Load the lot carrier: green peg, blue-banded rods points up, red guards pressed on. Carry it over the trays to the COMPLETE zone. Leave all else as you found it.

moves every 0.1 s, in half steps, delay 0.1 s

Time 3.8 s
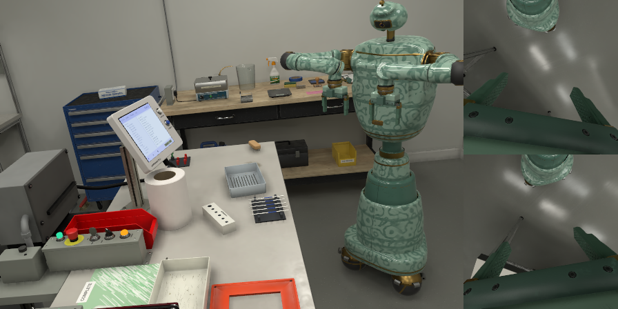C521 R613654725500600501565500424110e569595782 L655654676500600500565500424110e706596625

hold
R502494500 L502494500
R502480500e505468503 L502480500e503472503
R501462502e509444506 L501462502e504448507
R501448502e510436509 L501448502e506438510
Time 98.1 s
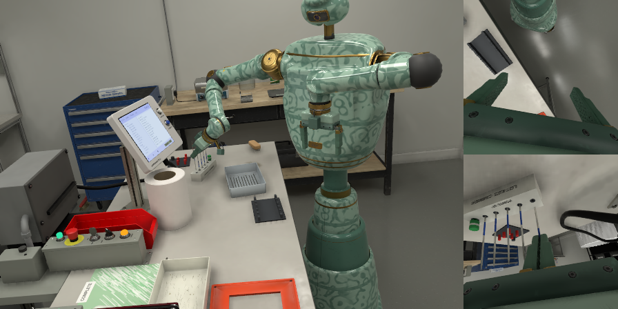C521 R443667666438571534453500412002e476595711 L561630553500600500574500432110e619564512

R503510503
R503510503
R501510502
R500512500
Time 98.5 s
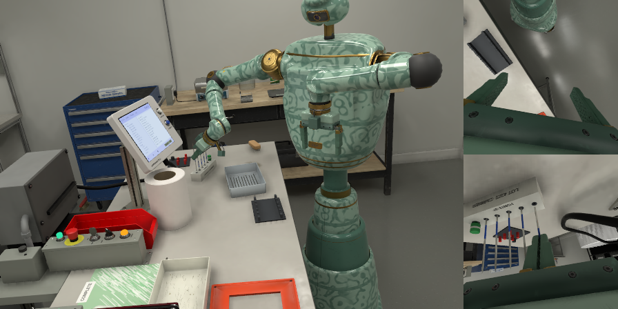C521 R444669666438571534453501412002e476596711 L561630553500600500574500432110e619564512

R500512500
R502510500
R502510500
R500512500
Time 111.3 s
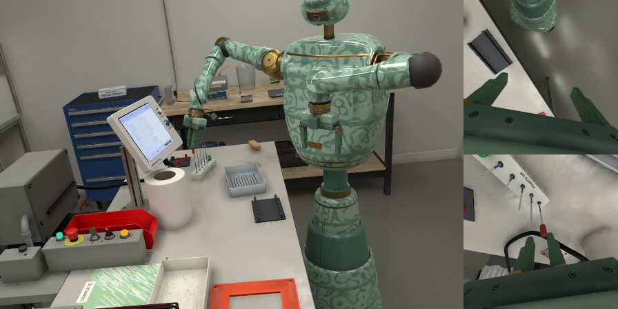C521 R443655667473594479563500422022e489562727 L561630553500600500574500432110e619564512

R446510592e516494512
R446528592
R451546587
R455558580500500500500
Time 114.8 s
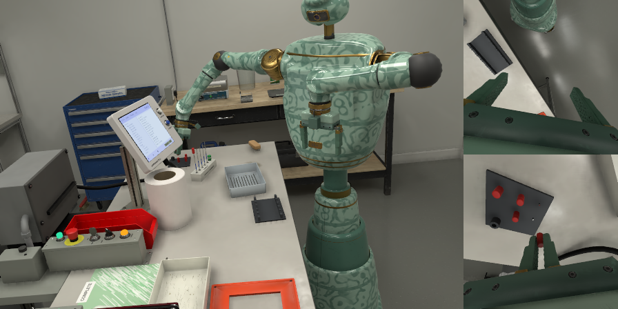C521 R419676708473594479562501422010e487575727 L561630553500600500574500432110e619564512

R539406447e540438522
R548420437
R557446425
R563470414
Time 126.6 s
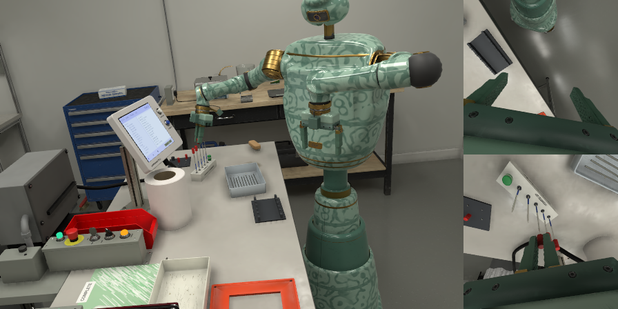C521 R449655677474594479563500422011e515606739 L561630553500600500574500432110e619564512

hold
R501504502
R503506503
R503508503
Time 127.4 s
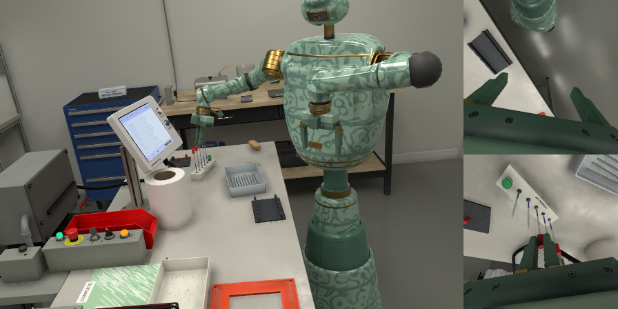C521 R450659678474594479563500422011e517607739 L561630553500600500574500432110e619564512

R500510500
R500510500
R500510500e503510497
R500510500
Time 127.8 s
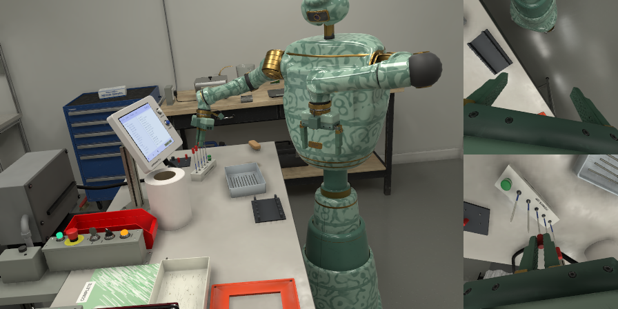C521 R450661678474594479563500422011e517607739 L561630553500600500574500432110e619564512

R502512500
R502514500
R501518502
R500514502
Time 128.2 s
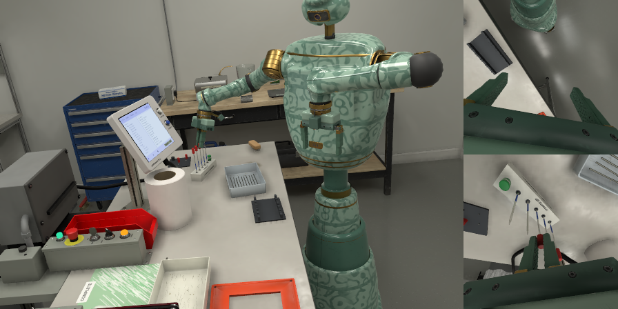C521 R450662678473594478563500422011e517609739 L561630553500600500574500432110e619564512

R501508502
R500502502
R500498502
R502492500
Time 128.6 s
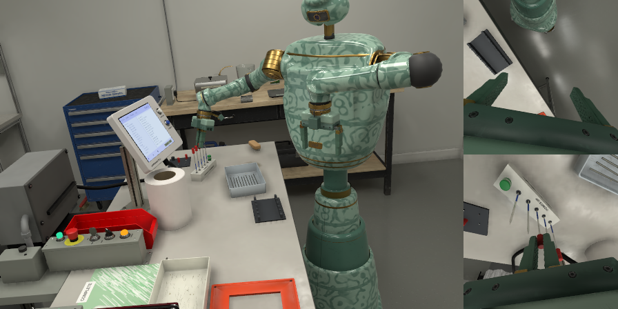C521 R450661678473594478563500422011e517608739 L561630553500600500574500432110e619564512

R502488500e500500500
hold
hold
hold
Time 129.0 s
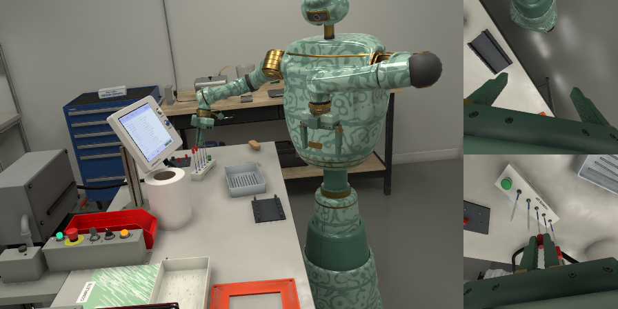C521 R450660678473594479563500422011e517608739 L561630553500600500574500432110e619564512

R502504500
R502508500500500500511
R502506500
hold
R500500500500500498500
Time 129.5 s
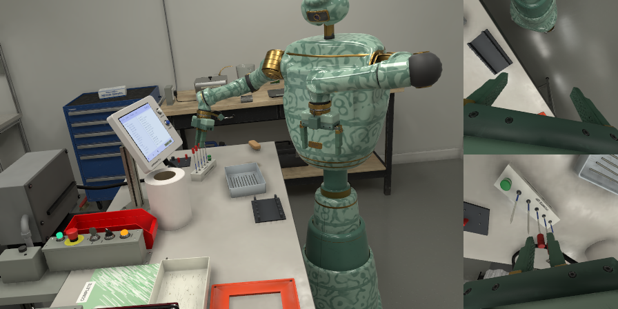C521 R450661678473594479563500422022e517609739 L561630553500600500574500432110e619564512

R500496500
R497472503
R491448512e497484505
R470458540e499490504
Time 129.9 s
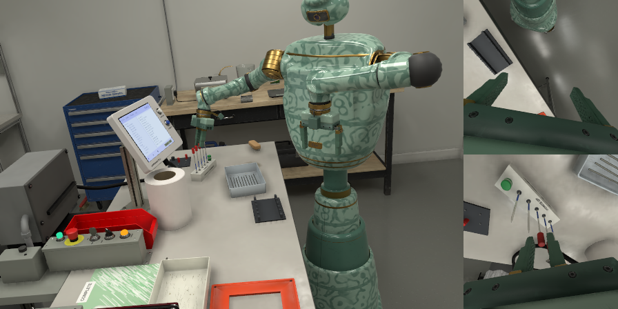C521 R450659678474594479563500422022e516607739 L561630553500600500574500432110e619564512

R447484570500500500503e500500500
R436512582e497510495
R436528582e490512491
R441546579e486516489
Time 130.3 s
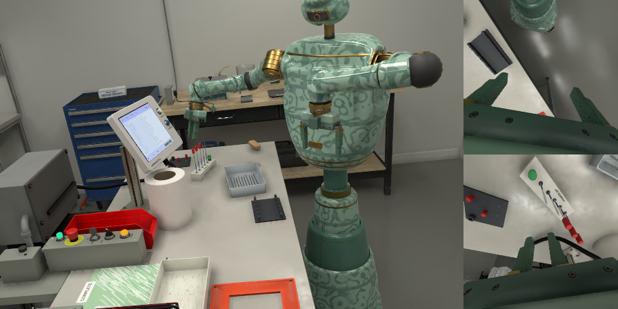C521 R440655690474594479563500422025e516607739 L561630553500600500574500432110e619564512

R444558573e481520483
R447566570e476524478
R447566570e469518476
R447568570e462518471
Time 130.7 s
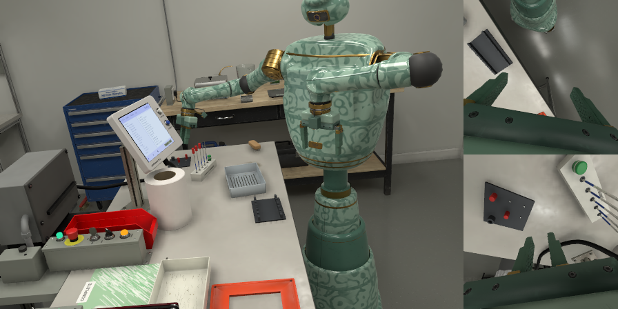C521 R428666706474594479563499422025e512610736 L561630553500600500574500432110e619564512

R450566566501502502500e455520465
R464564549
R479558528
R493534511
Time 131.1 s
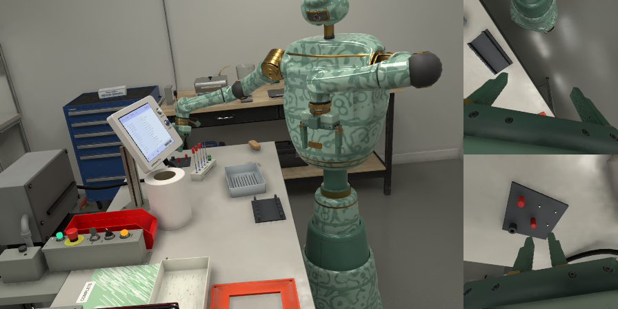C521 R418680719474594478563499422025e503614729 L561630553500600500574500432110e619564512

R499512504
hold
hold
R498516500500500500500
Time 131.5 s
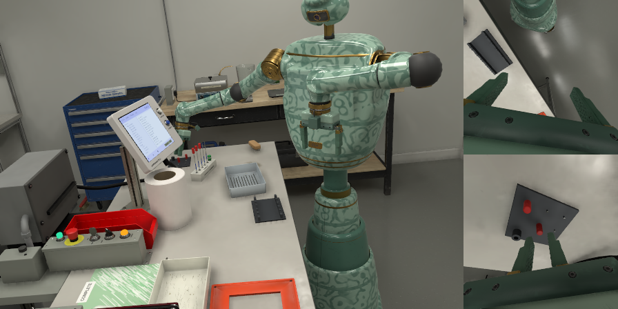C521 R417685721474594479562500422025e501616727 L561630553500600500574500432110e619564512

R494532499
R495538497
R499532498
R502520500
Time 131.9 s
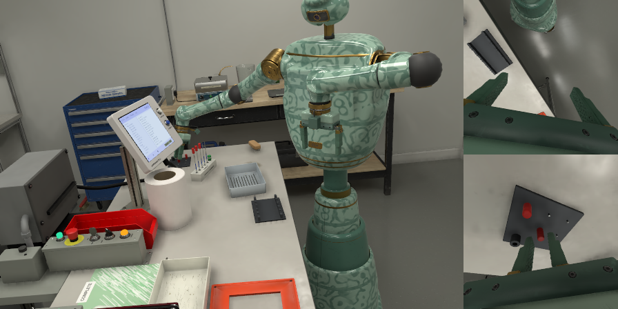C521 R416691720474594479563500422025e499619723 L561630553500600500574500432110e619564512

hold
hold
R500498500500500500475
hold
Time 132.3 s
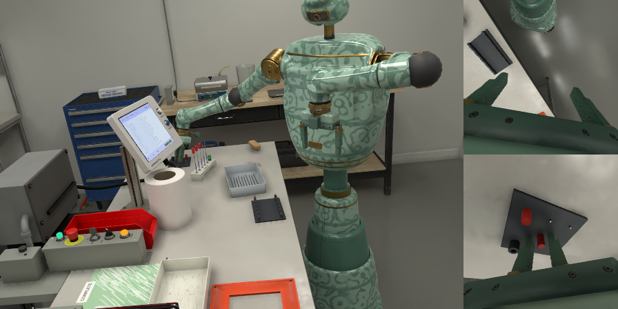C521 R416693720474594479563500422025e499620722 L561630553500600500574500432110e619564512

hold
hold
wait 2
R502468499e511494513
R508434494
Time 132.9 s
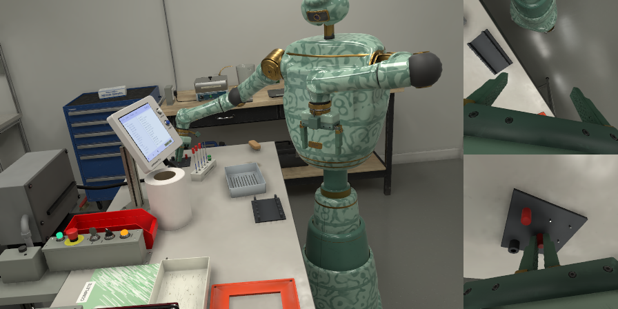C521 R416693720474594479563500422010e499620722 L561630553500600500574500432110e619564512

R518410484
R529400474
R532396467e536468541
R535398463e532472532
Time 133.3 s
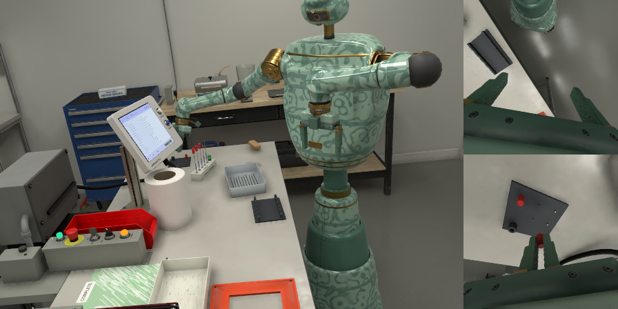C521 R419676717473594480562501422010e506614731 L561630553500600500574500432110e619564512

R544406453e532476528
R554420443e533476526
R567446433e536484523
R575468425e537494517
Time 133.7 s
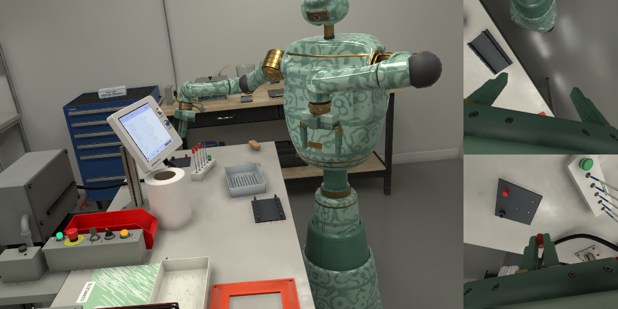C521 R428656707473594480562501422010e513609737 L561630553500600500574500432110e619564512

R580488420e534500512
R580502420e531502509
R567516432e521504505
R551522448e515508499
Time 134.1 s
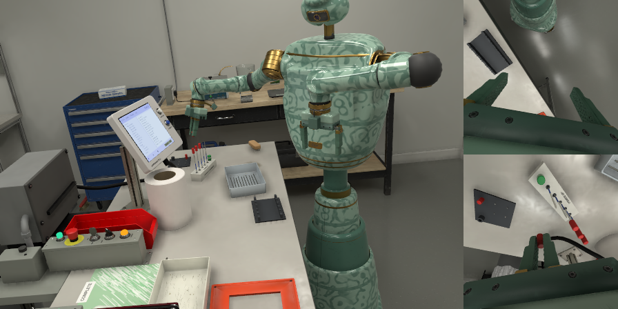C521 R446653690473594479562501422010e521608740 L561630553500600500574500432110e619564512

R529516472e509508498
R511506490
hold
hold
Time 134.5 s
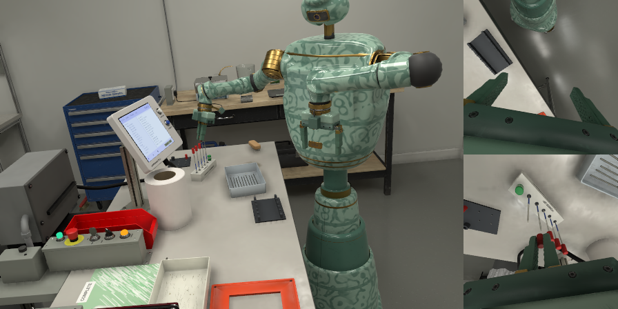C521 R451655684473594479562500422011e523610740 L561630553500600500574500432110e619564512

hold
R504502499
R507506497e499490504
R505510497e499486506
R502510500e499490504
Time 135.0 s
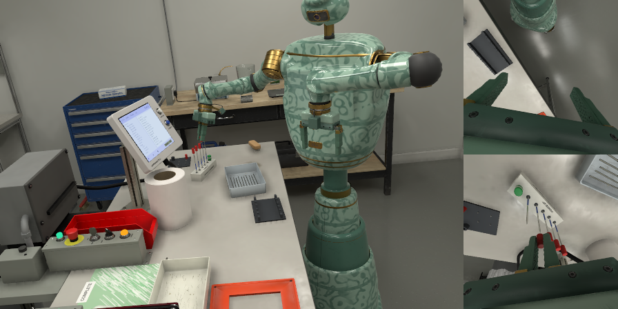C521 R452656684474594479562500422011e523609741 L561630553500600500574500432110e619564512

R500510500e500496502
R500512500e500498502
R500510500e500496502
R502510500e500494502
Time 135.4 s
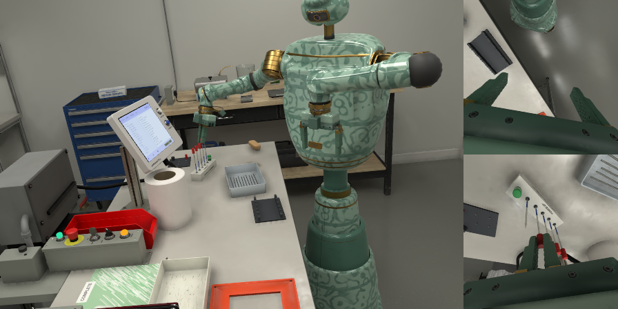C521 R452659684474594479563500422011e522607741 L561630553500600500574500432110e619564512

R502510500
R500512500
R500512500
R500510500e498494501
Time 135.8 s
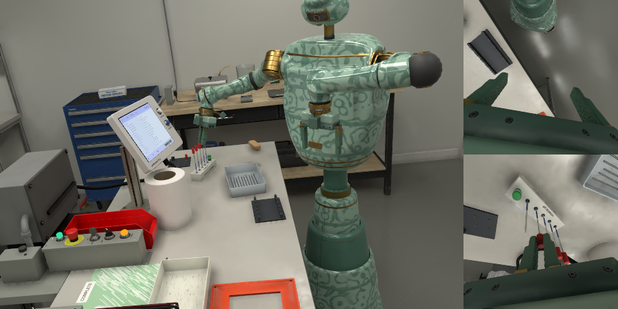C521 R452661684474594478563500422011e522607741 L561630553500600500574500432110e619564512

R501514502e496492501
R501518502e498494501
R501514502
R500508502
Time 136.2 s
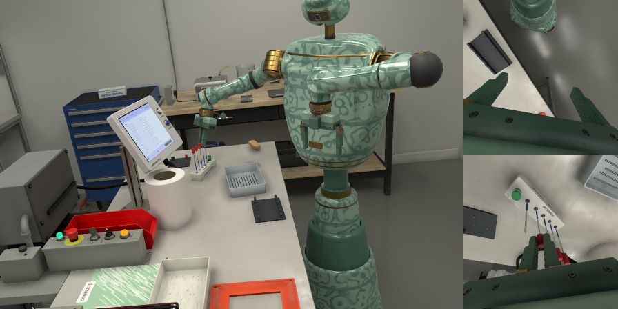C521 R452662684473594478563500422011e522605742 L561630553500600500574500432110e619564512

R500502502
R500498502
R500492500
R502490499
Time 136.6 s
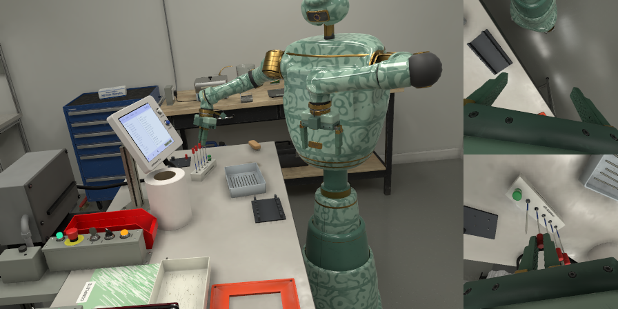C521 R452662684473594479563500422011e522605742 L561630553500600500574500432110e619564512

R502492499
R502496499500500500500
hold
hold
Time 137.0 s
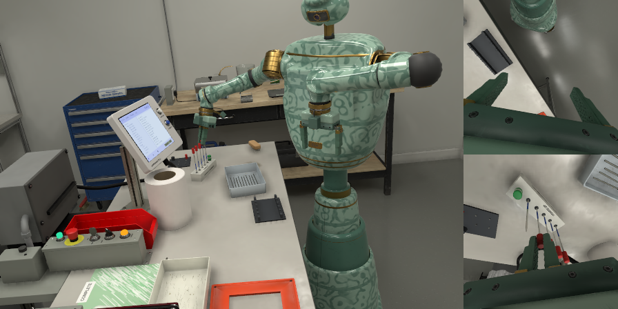C521 R452660684473594479562501422011e521604742 L561630553500600500574500432110e619564512

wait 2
R500504500
R500510500498500500511
hold
R502502500500500500500
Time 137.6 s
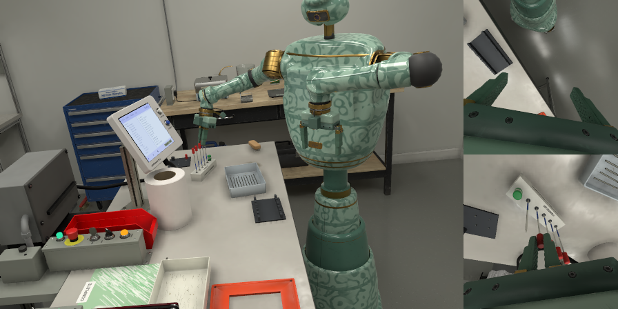C521 R452661684473594479563500422022e521604742 L561630553500600500574500432110e619564512

hold
R500494502
R497470503e500494502
R493450513e499488504
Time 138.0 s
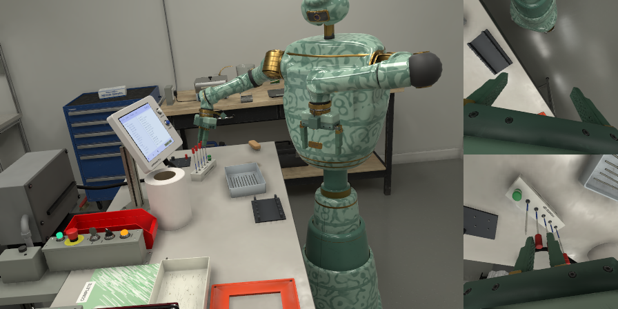C521 R452661684473594479562500422022e522604742 L561630553500600500574500432110e619564512

R475460544e503488505
R456484574500500500503e504498501
R447510588498500500500e501510496
R447530588e496516493
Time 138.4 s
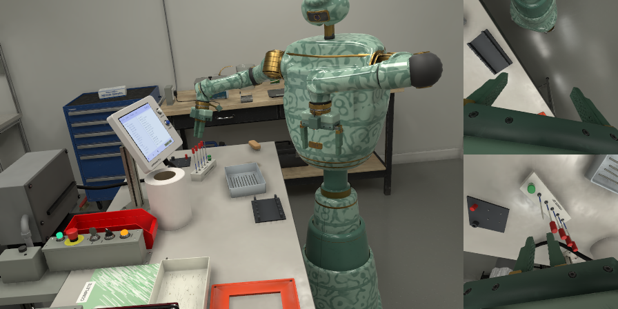C521 R447654693473594479563500422025e522602743 L561630553500600500574500432110e619564512

R450548583e488522489
R453558577e483524486
R456566574e477526482
R458566574e468524480
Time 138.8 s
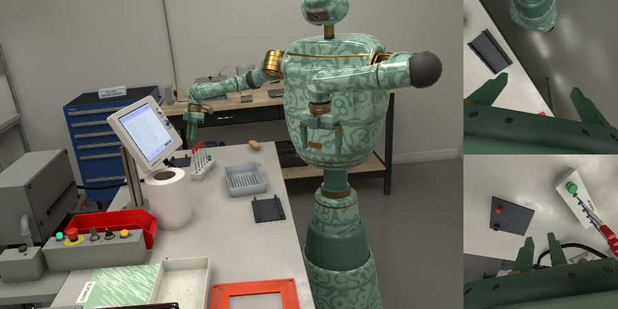C521 R435665712474594478563499422025e519608740 L561630553500600500574500432110e619564512

R458568574e463526475
R459566570e456526469
R470564550
R483556527
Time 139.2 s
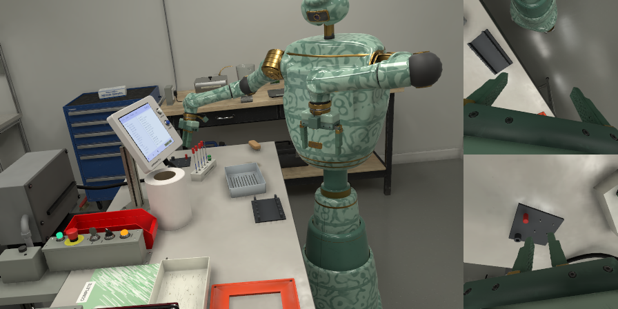C521 R426679727474594478563499422025e510613734 L561630553500600500574500432110e619564512

R495536511502500500500
R499512504
hold
hold
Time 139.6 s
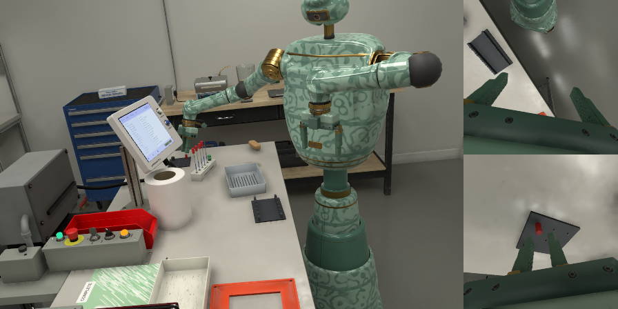C521 R425685729474594478563499422025e508615732 L561630553500600500574500432110e619564512

R500516500
R500530500
R500534502
R500530502
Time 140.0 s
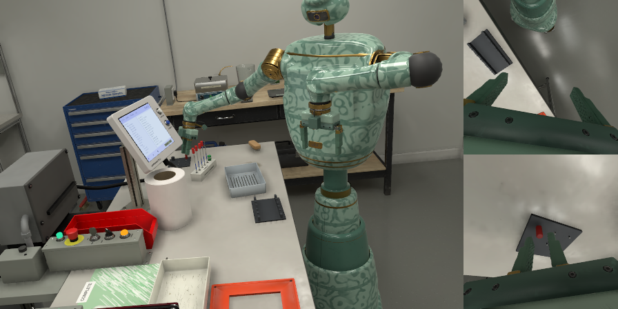C521 R425688729474594478563499422025e508616731 L561630553500600500574500432110e619564512

R500520500
R500506500
hold
R502498500500500500475
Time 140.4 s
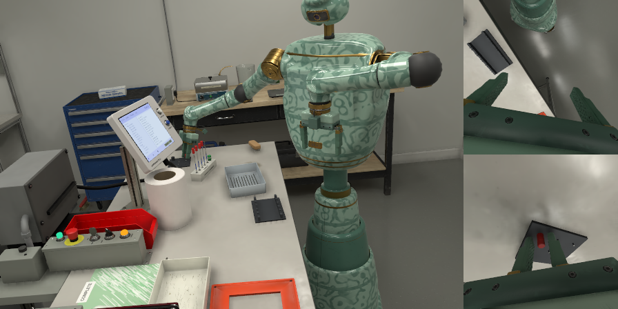C521 R425693729474594478563499422025e506618729 L561630553500600500574500432110e619564512

hold
hold
hold
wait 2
R502468499
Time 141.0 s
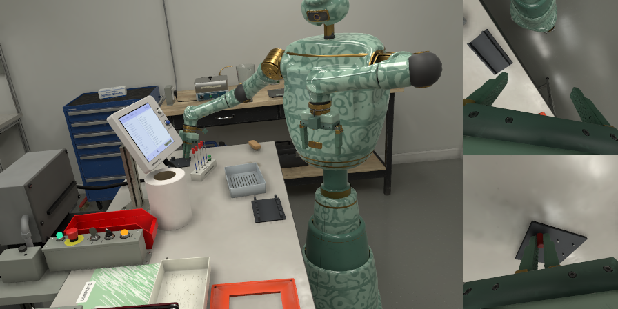C521 R425693730474594478563499422010e506618729 L561630553500600500574500432110e619564512

R505436495
R514412483
R523402471e540464538
R527396463e537462535
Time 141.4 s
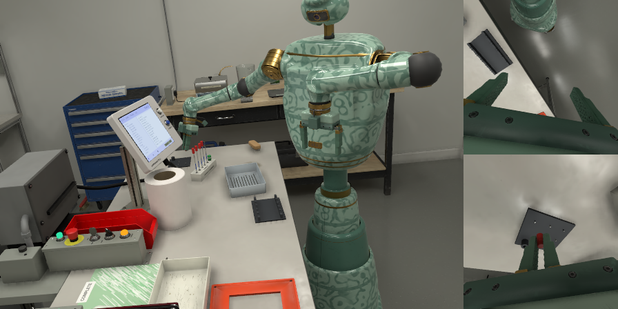C521 R427679727474594479563500422010e511612734 L561630553500600500574500432110e619564512

R528398461e532460530
R534406452e531464526
R545420441500500500500e532474520
R556444429e537482517
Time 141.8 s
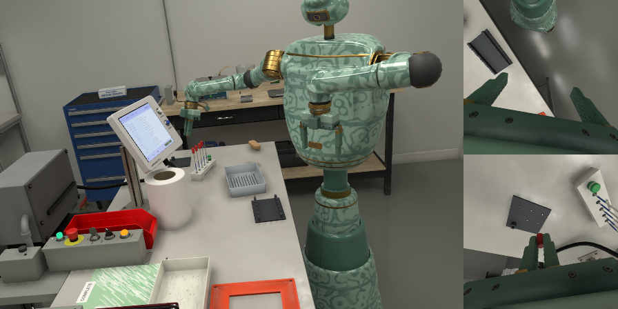C521 R434658718473594479562500422010e518604741 L561630553500600500574500432110e619564512

R563466416e532484514
R566486411e527494508
R566500413e519496505
R556514427e510502500
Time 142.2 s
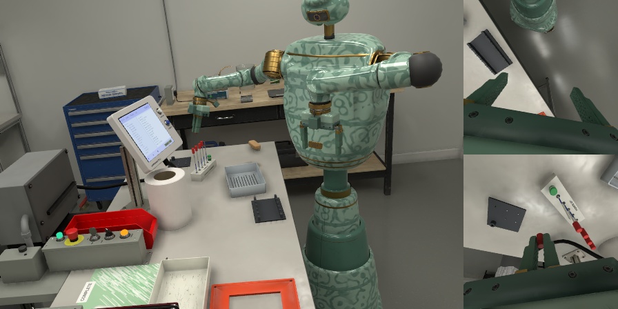C521 R448652698473594479562501422010e526601744 L561630553500600500574500432110e619564512

R544522445e508506500
R524516469e502506499
Re499502498
R500500498500500500500
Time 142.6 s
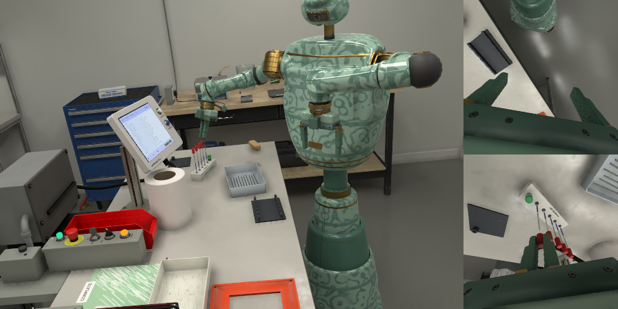C521 R454655691473594479563500422011e527602744 L561630553500600500574500432110e619564512

hold
hold
R502500500
R502504500
R501506502
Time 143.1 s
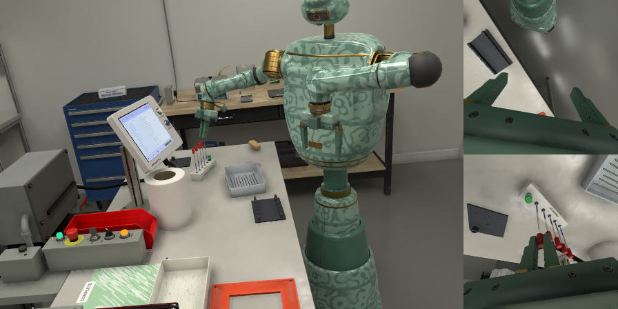C521 R454655691473594479563500422011e527602744 L561630553500600500574500432110e619564512

R501508502
R502510500
R500512500
R500512500e496494501
